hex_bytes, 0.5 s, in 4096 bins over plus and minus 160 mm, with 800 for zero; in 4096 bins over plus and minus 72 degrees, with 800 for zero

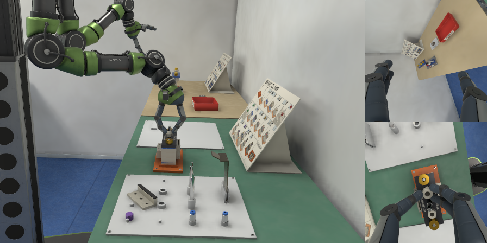R -32 351 1095, 0 97 -24, -99 2 12, 13, tips 0 -15 145, 12 15 147, -12 16 146. L -182 93 1804, 55 50 67, -32 87 -38, 126, tips 0 75 145, 12 -74 147, -12 -74 147. Base. Camera 1282, 1 28 96, 100 -4 0

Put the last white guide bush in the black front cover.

7F77F28137F680F804FFF800800800800800800800800800800800800800800800000800800800800800800800800800800800800
